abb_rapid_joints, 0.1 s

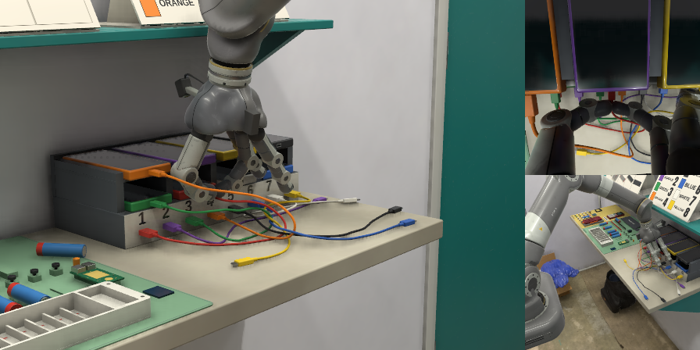R joints -48 54 -34 81 -139 -49 -66, 704 280 57, 24 -4 -97, -3 -100 3, 0, tips 0 -13 159, 30 115 165, 0 8 161, -30 116 164. Torso joints 781. Camera -205 1060 352, 70 -68 -22, -70 -72 -1
MoveAbsJ [-48.1,53.7,-34.0,80.7,-139.4,-49.1,-66.1], vmax, fine, tool0;
g_MoveTo 0.0;
Set_thumb [0.0,-12.6,159.4];
Set_index [30.3,115.3,165.0];
Set_middle [0.0,8.2,161.5];
Set_ring [-30.3,115.8,164.3];
Set_torso [780.5];

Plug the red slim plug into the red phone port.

MoveAbsJ [-48.3,53.4,-34.1,81.1,-139.5,-48.9,-66.0], vmax, fine, tool0;
g_MoveTo 0.5;
Set_thumb [0.0,-13.6,157.4];
Set_index [30.3,122.2,159.0];
Set_middle [0.0,8.2,159.5];
Set_ring [-30.3,119.8,161.3];
